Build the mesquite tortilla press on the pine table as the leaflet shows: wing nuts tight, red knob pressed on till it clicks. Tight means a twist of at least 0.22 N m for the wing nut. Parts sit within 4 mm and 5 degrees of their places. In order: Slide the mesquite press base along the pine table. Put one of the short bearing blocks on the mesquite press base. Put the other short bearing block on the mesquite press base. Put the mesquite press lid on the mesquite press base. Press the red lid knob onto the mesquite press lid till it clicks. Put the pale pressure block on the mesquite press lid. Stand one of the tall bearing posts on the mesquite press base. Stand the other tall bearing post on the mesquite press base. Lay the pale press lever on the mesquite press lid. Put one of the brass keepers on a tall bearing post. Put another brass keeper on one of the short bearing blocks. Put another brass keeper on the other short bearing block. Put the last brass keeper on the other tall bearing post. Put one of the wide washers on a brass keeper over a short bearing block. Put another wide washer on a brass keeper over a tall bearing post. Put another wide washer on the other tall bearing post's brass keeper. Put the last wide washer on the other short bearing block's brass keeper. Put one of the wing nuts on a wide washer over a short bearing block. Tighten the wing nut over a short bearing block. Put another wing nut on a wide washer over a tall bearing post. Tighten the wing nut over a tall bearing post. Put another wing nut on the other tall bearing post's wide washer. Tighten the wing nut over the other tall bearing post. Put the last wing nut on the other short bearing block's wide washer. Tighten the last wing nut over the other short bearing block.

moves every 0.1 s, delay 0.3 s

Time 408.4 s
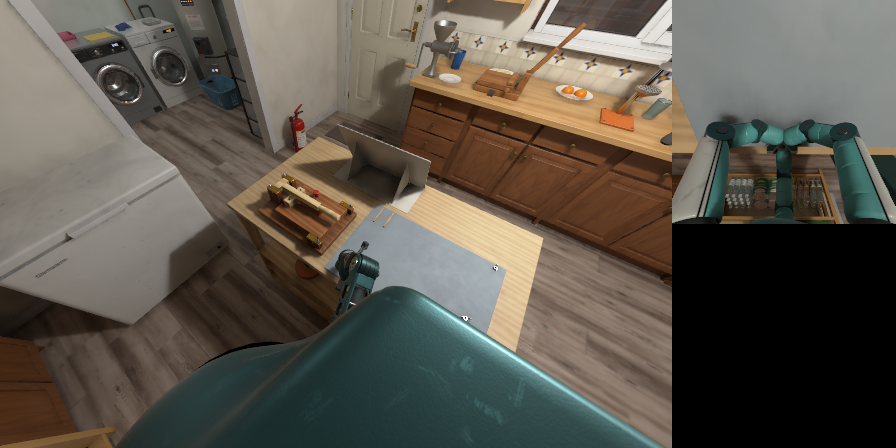C554 R514696329500600500541500409010t500491636i506504636m480512637e498647252 E447554

R500465500t500504497i494497496
R500456500
R500454500m505497498
R500457500
R500468500
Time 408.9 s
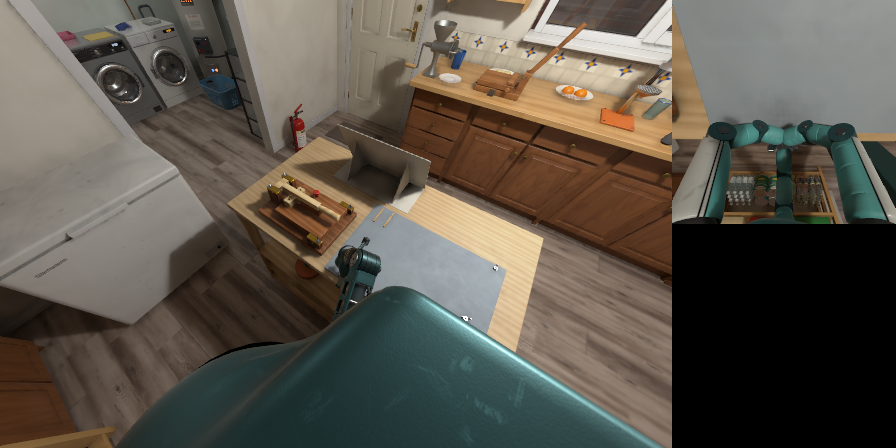C554 R514687329501600500541500409007t500492637i505503637m482511636e498647253 E447554

R500484500
Rt500503498i496498497m504498498
Ri497498497
hold
B502500500
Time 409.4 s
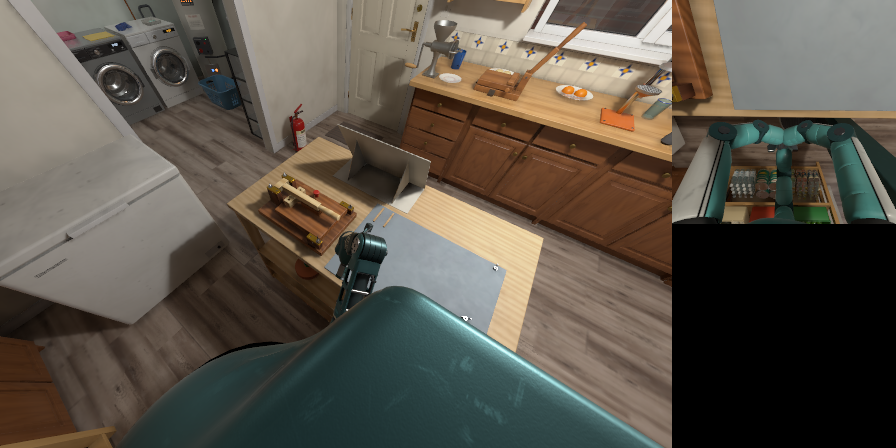C554 R514669329500600500541500409006t500492637i505503637m482511636e501645260 E447554

B507500500
B516500500
B525500500
B534500500
B541500501
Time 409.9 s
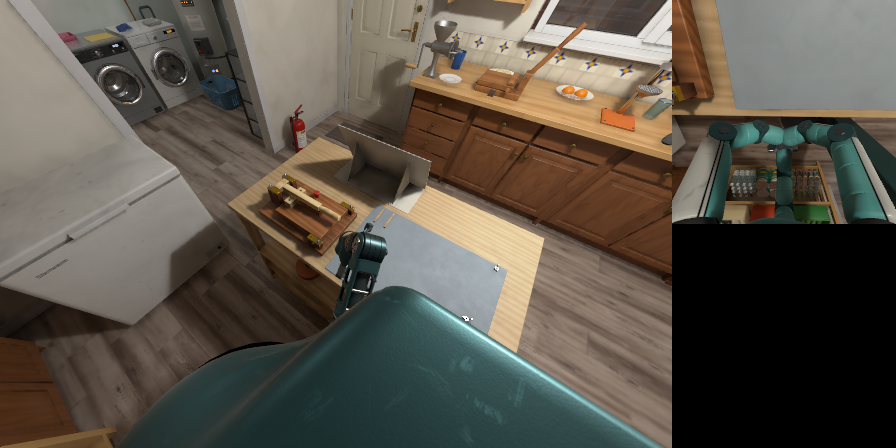C554 R513669329500600500541500409006t500492637i505503637m482511636e501645260 E447554

B549500501
B555500501
B561500500
B565500501
B569500501
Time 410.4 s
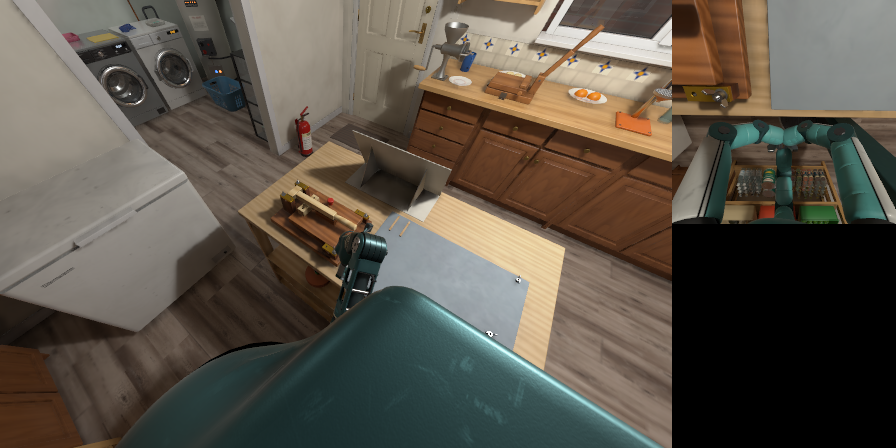C554 R514669329500600500541500409006t500492637i505503637m482511636e503645259 E447554

B572500501
B574500501
B575500501
B574500501
B572500501
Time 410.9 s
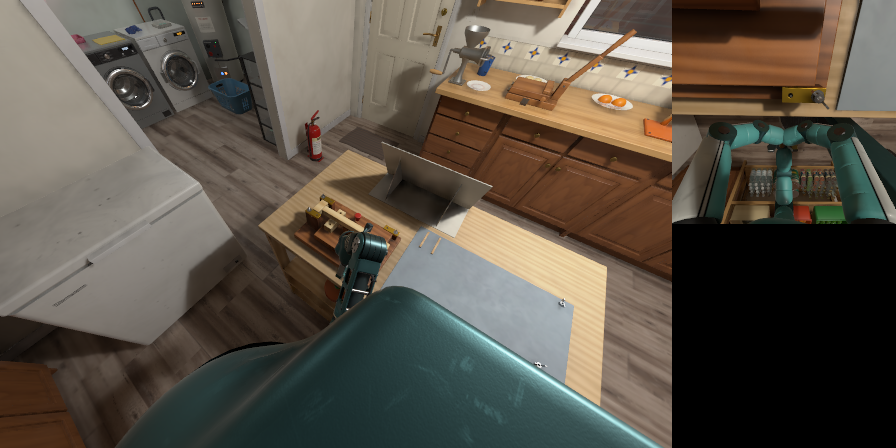C554 R514669329500600500541499409006t500492637i505503637m482511636e504645258 E447554

B569500501
B566500501
B562500501
B557500501
B550500500
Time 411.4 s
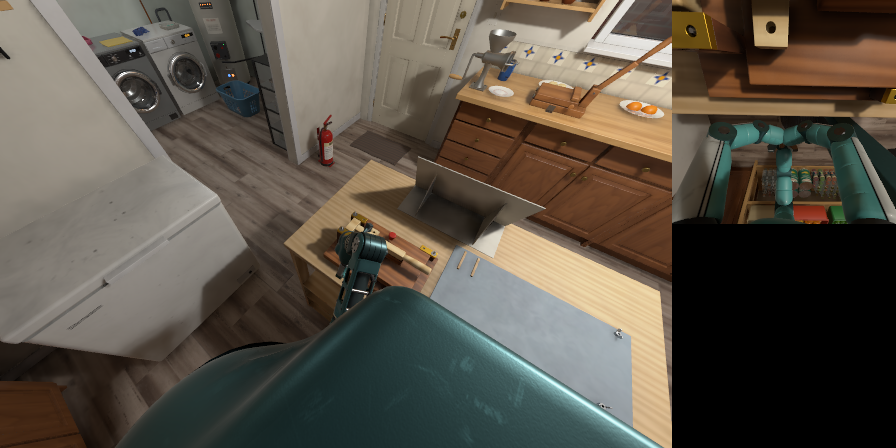C554 R514669329500600499541499409006t500492637i505503637m482511636e504645258 E447554

B543500500
B535500500
B527500500
B518500500
B509500500
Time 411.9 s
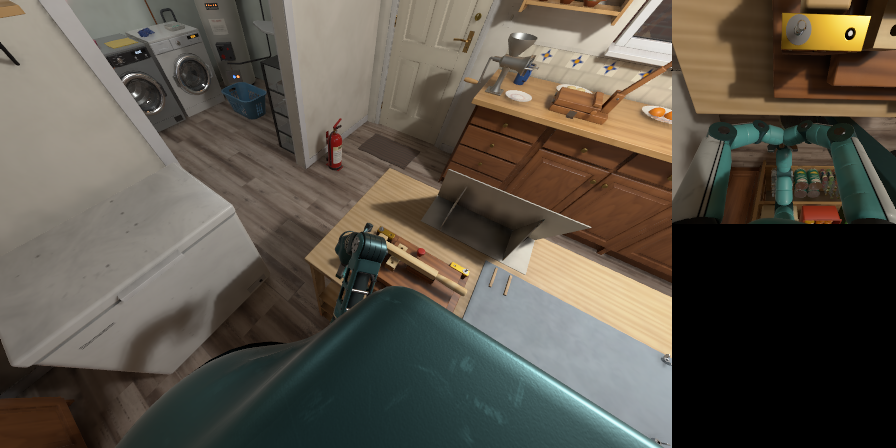C554 R514669329501600499541499409006t500492637i505503637m482511636e503645258 E447554

hold
hold
hold
hold
hold
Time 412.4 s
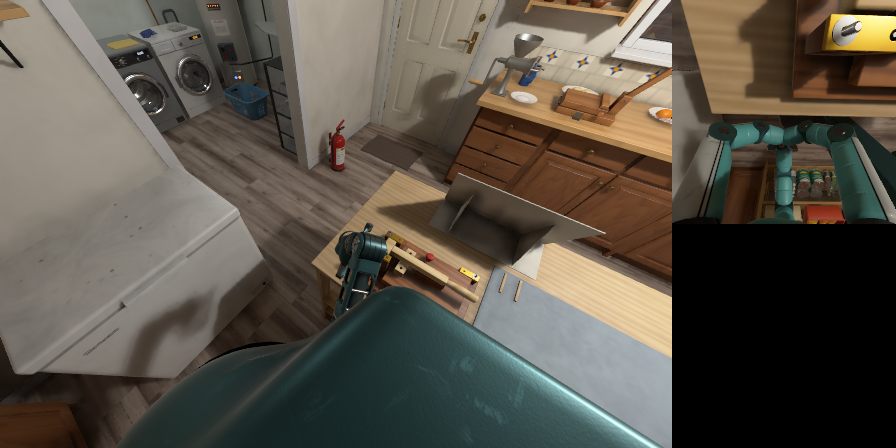C554 R514669329501600499541499409006t500492637i505503637m482511636e501645260 E447554

hold
hold
hold
R504486504500498500500
R510472511500495500500
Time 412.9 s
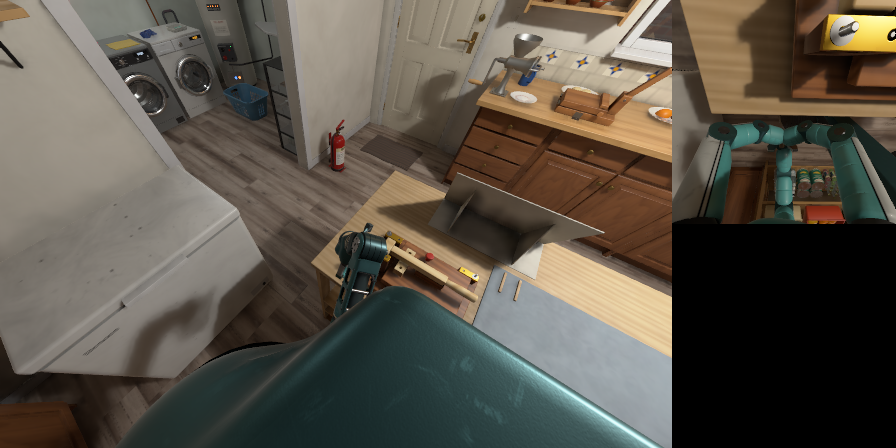C554 R514669329500600500541499409006t500492637i505503637m482511636e501645260 E447554

R522467522500490500500
R533473531500485500500
R543480535500482500500
R548488533500481501500i496498497
R551495529500481501500t500503497m505497497
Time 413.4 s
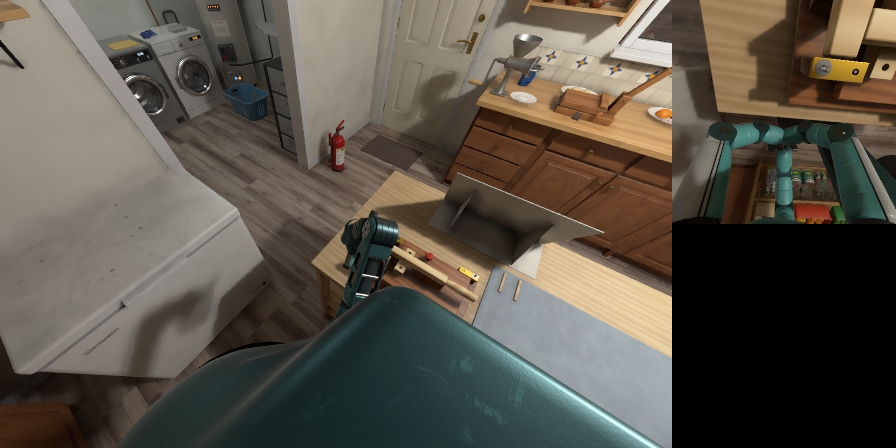C554 R520659335501600500550500414006t500492637i505503637m482511636e506642269 E447554

R551500525501482500500
R542507518501486500500
R531511512501490500500
R516509505500494499500
R506503501
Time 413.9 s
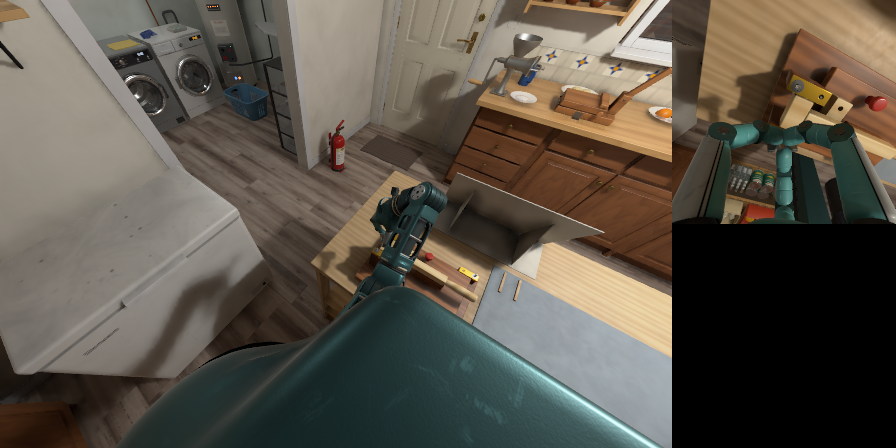C554 R545655351499600500576500434006t500492637i505503637m482511636e524626287 E447554

Rt500503498m504498498
R499500500
R499500501
R499501508
R498501515501501500500
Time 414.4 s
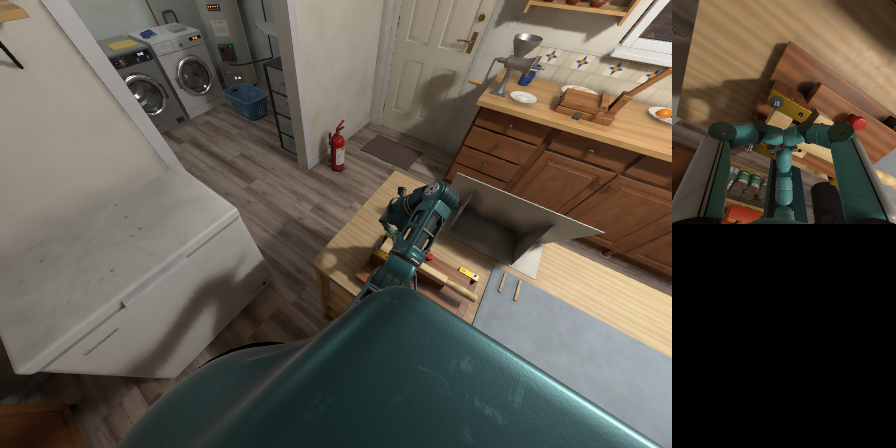C554 R551658353500600500580500440006t500492637i505503637m482511636e529620291 E447554

R497502519
R497504518
R498506513
R499508507
R500508502
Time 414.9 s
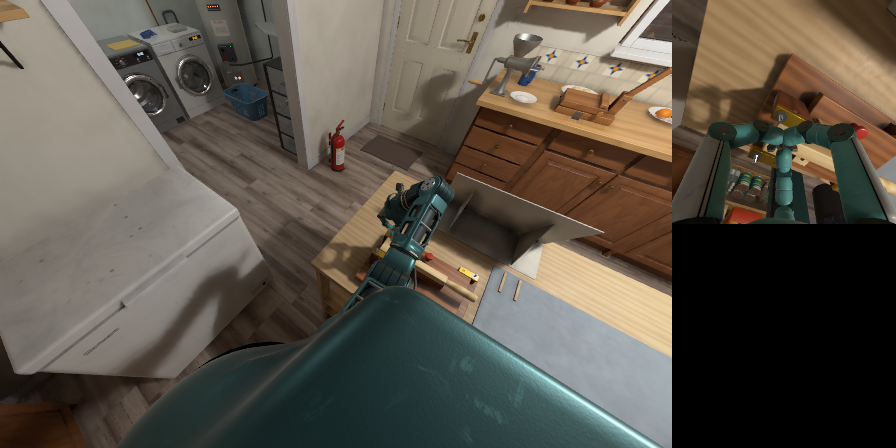C554 R550659359500600500580500439006t500492637i505503637m482511636e529617293 E447554

R500507500
R500507499
R500507500
hold
hold
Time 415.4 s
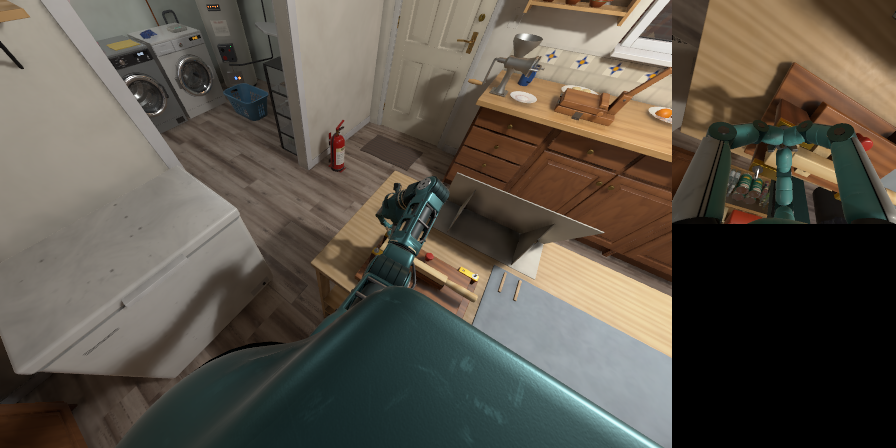C554 R550663362500600501580500439006t500492637i505503637m482511636e529615296 E447554

hold
R501496500m504498498
R500491499
R500491500t500504497i495497496
hold
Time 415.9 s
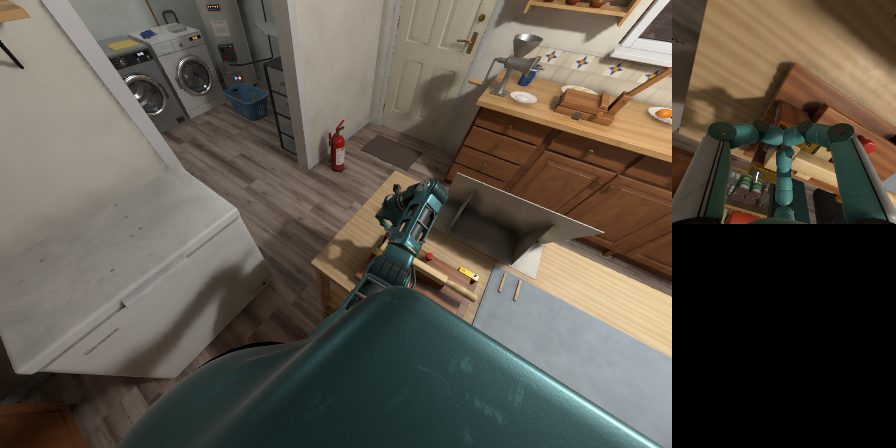C554 R550664362500600501580500439006t500492637i505503636m482510636e529615296 E447554

hold
hold
R498496492
R495494484
R494494480
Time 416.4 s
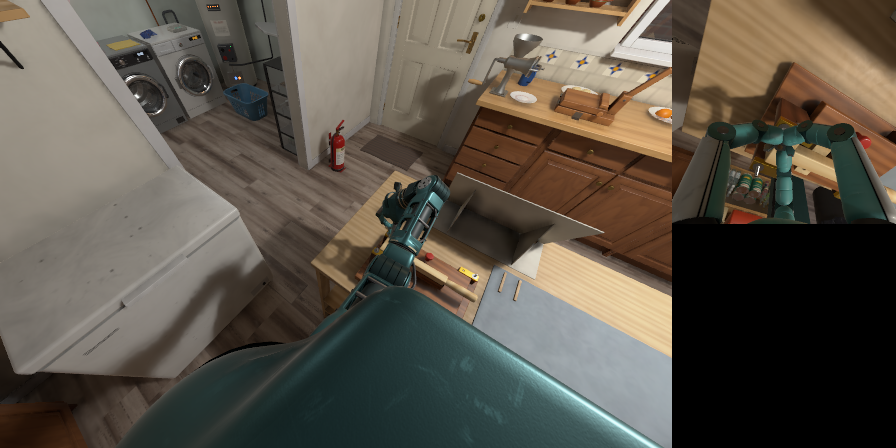C554 R550661362500600501580500439006t500491637i505503637m482510636e529615296 E447554

R494495482
R496497488
hold
R500500500
R500499501499500500500
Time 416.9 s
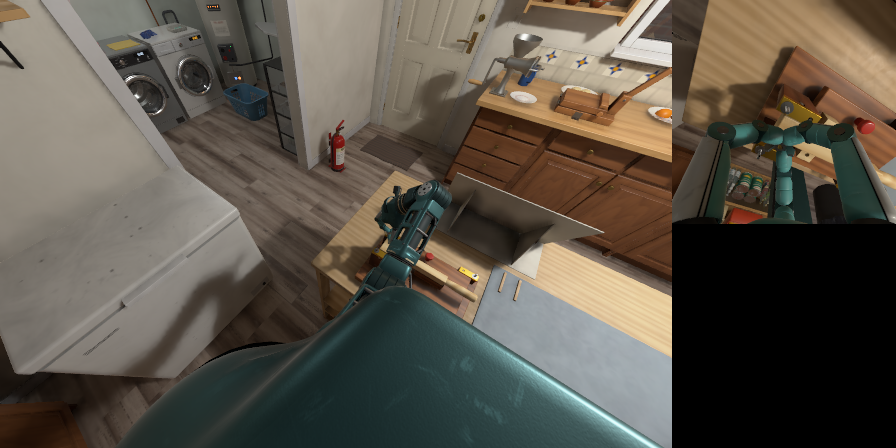C554 R547659354500600501580500439006t500491637i505503637m482510636e527621291 E447554

hold
R500500502
R503501509
R506501517
R508504520
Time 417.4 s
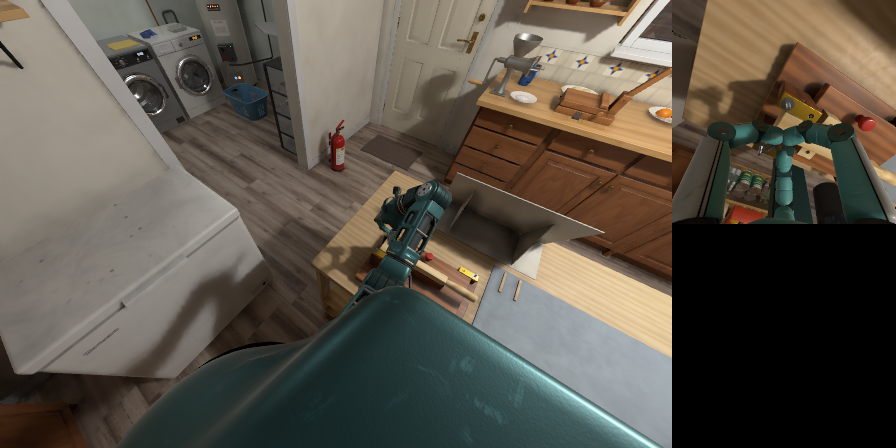C554 R547659354500600500580500439006t500491637i505503637m482510636e527622290 E447554

R507507518499499500500
R504508511
R501508504
R500508499501500500500
R500508499
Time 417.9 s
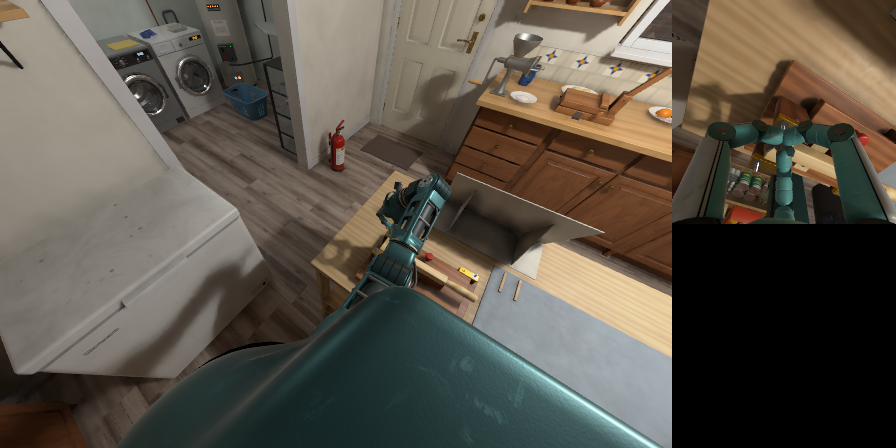C554 R550661362500600499580499440006t500491637i505503637m482510636e529614296 E447554

hold
hold
hold
hold
hold
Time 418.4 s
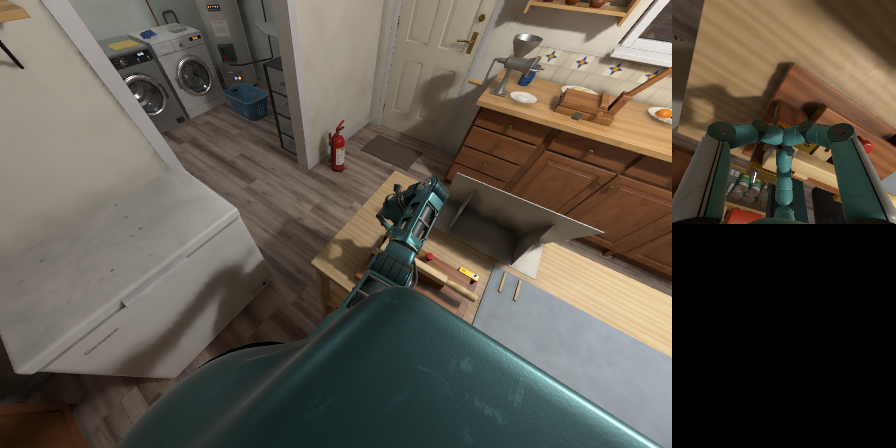C554 R550664362500600499580500440006t500491637i505503637m483510635e530614297 E447554

R500494500t500503498i497498497m502499499
R500490500
R500491500
hold
hold
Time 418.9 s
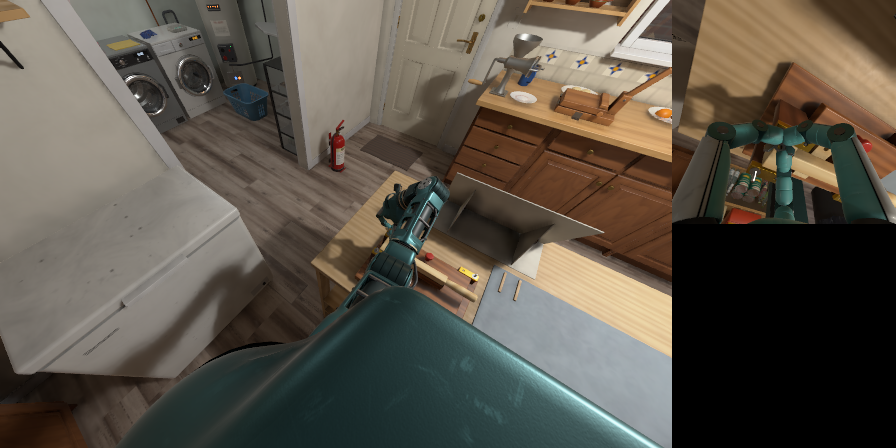C554 R550663362500600499580500440006t500491637i505503637m482510635e529614296 E447554

Rt500504498m503498499
R499499498i496498497
R496495489
R494491481501501500500
R495493484
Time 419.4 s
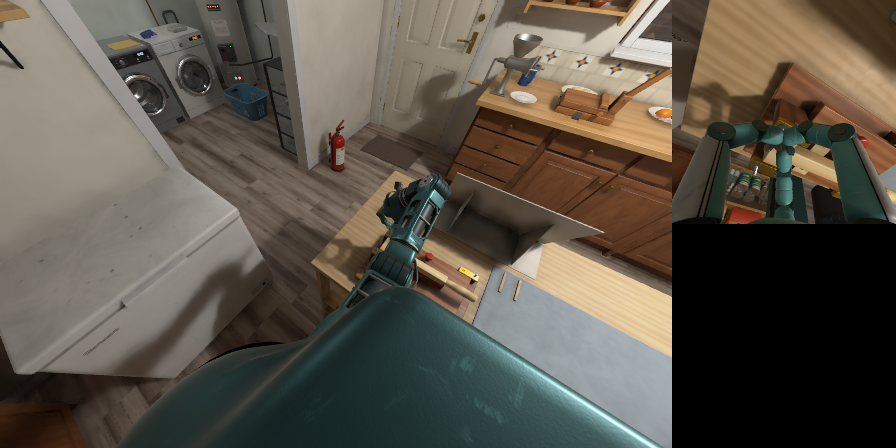C554 R550661362500600499580500440007t500491637i505503636m482510636e530613297 E447554

Rt500504497
Ri495497496m504498498
hold
R500500501
hold
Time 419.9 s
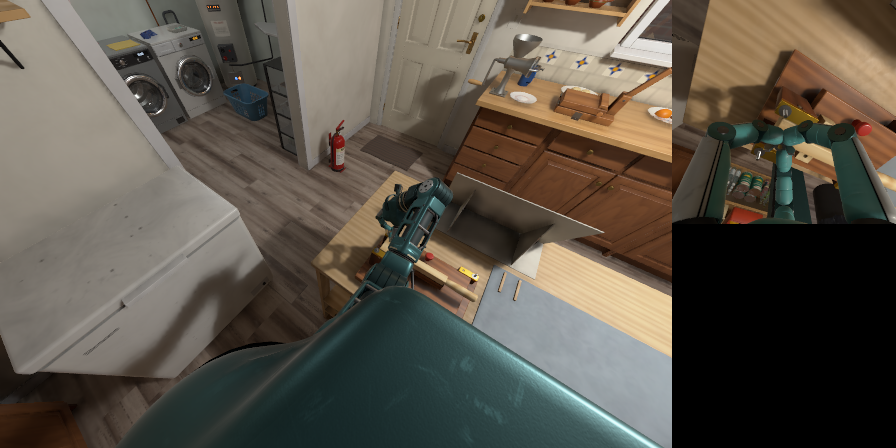C554 R549659357500600501579500439006t500491637i505503636m483510636e528619293 E447554

hold
hold
R500499500
hold
hold
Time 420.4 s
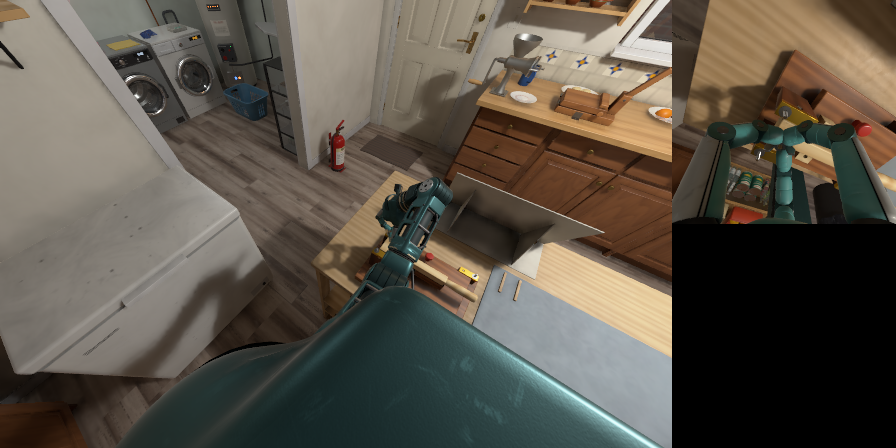C554 R549659357500600500580500439006t500491637i505503636m483510636e528619292 E447554

hold
R502501507
R504502513
R504506514
R503510510
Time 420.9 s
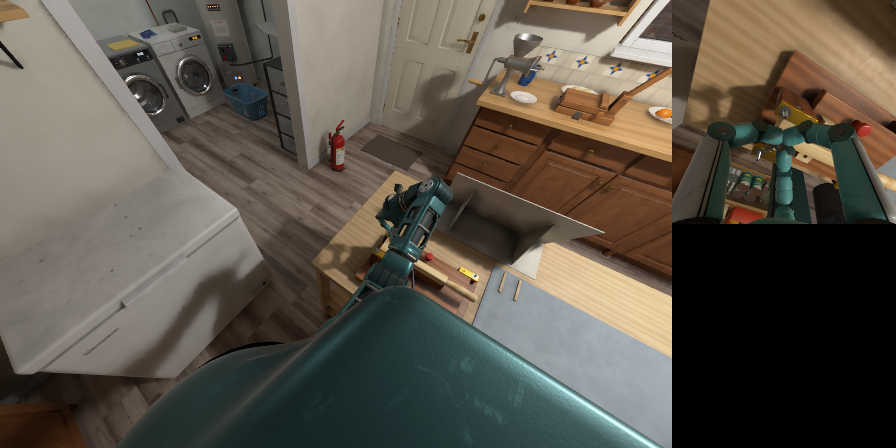C554 R549659357500600500580500439006t500491637i505503636m483510636e528619292 E447554

R502510505
R501508502500500500500
R500507500
R500506499
R500504499
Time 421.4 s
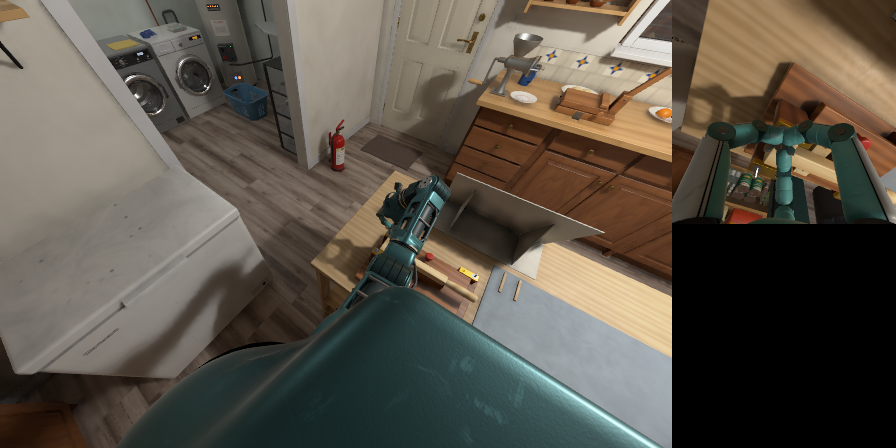C554 R550662362500600500580500439006t500491637i505503636m483510636e529614296 E447554

Ri495497497
hold
hold
R500496500
R500491500
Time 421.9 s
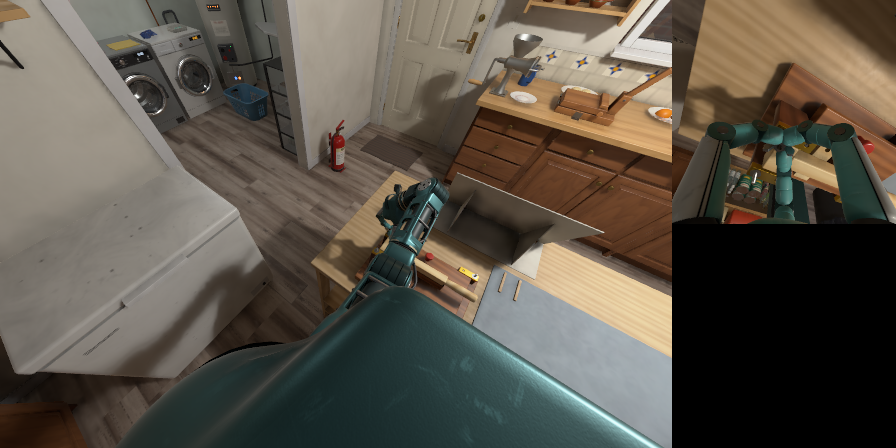C554 R550664362500600500580500439006t500491637i505503636m483510635e529614296 E447554

R500491500
hold
hold
hold
R498497494
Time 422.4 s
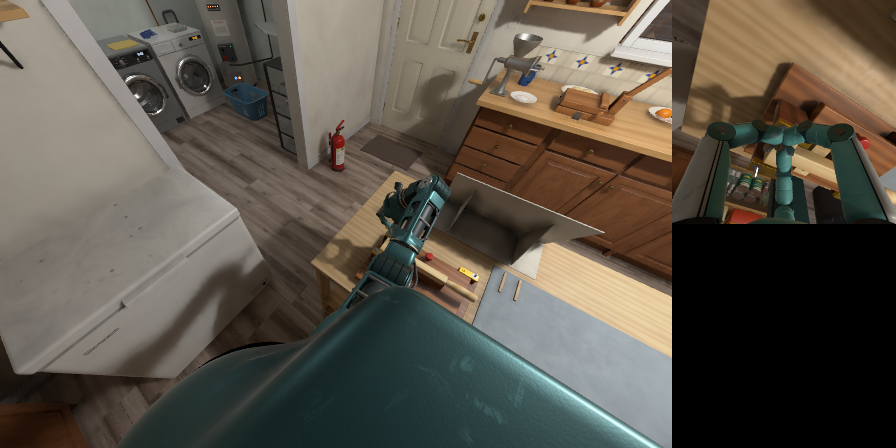C554 R550662362500600500580500439006t500491637i505503637m483510636e529614296 E447554

R496494489
R494493486
R494493487
R496496491
hold
hold
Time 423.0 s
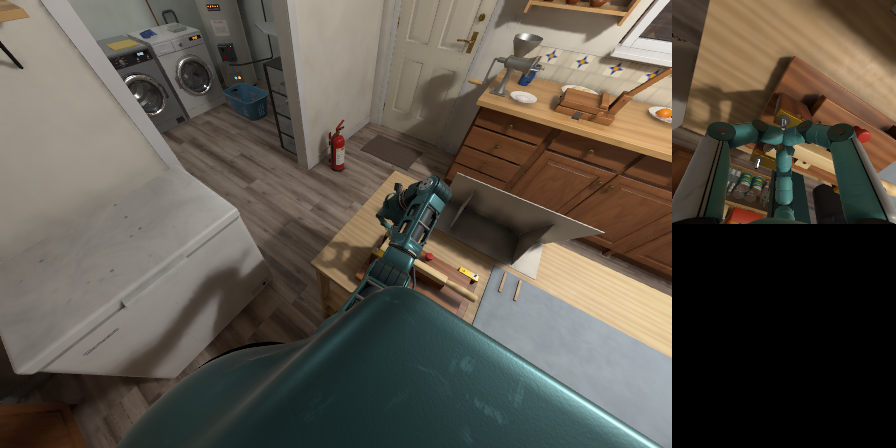C554 R549660358500600500580500439006t500491637i505503637m483510636e528618294 E447554

hold
R503501508
R506502515
R506505516
R504509511
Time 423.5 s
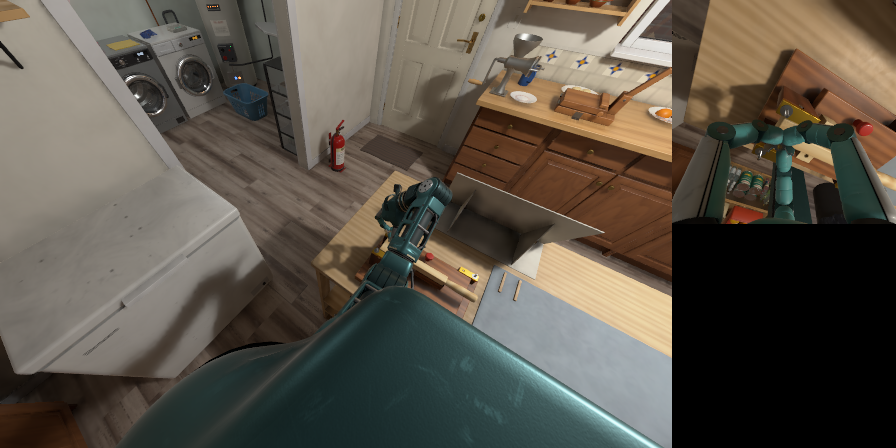C554 R548659356500600500580500439006t500491637i505503637m483510636e528619292 E447554

R502510505
R500508501
R500507500
R500507500
hold
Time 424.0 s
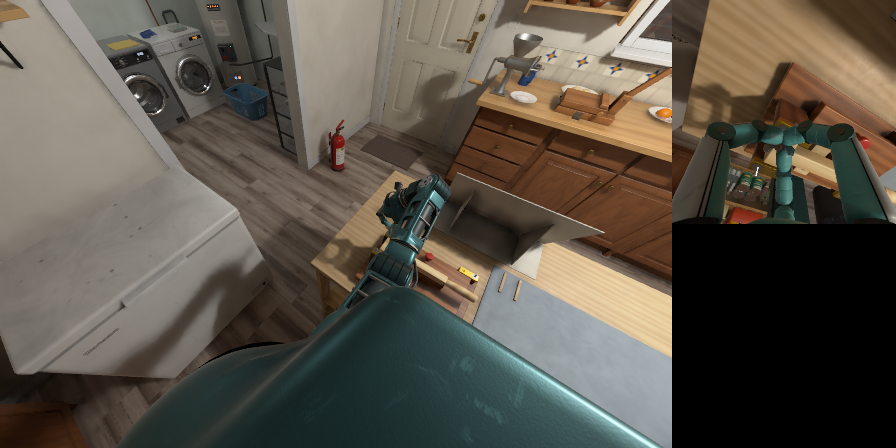C554 R550662362499600499580500440006t500491637i505503637m483510636e529614296 E447554

hold
hold
R500496499
R500491499
R500492500
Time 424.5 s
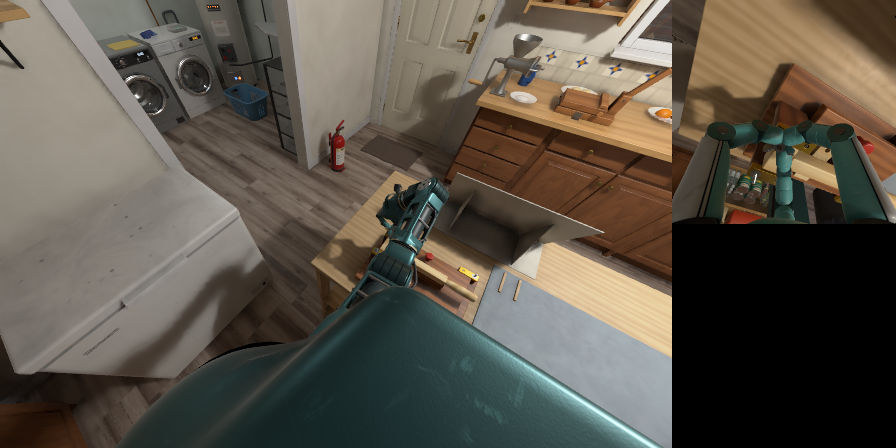C554 R550664362500600500580500439006t500491637i505503637m483510635e529614296 E447554

hold
hold
hold
R497494489
R494489480
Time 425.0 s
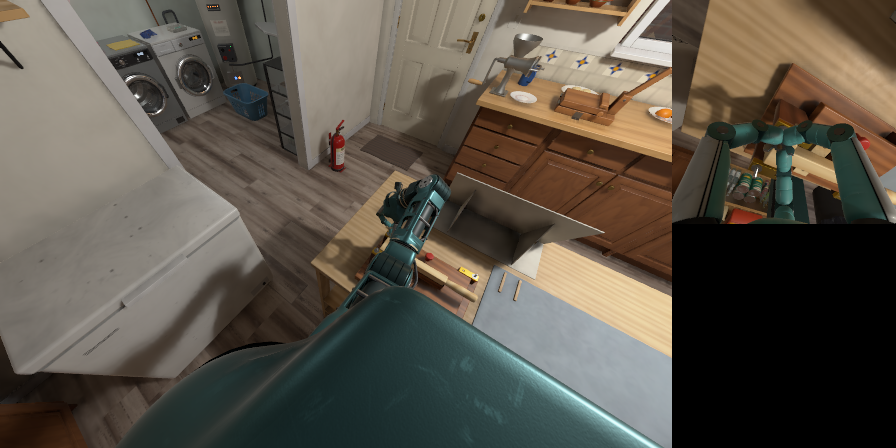C554 R550662362500600500580500439006t500491637i505503637m483510636e529614296 E447554

R495491482
hold
hold
hold
hold
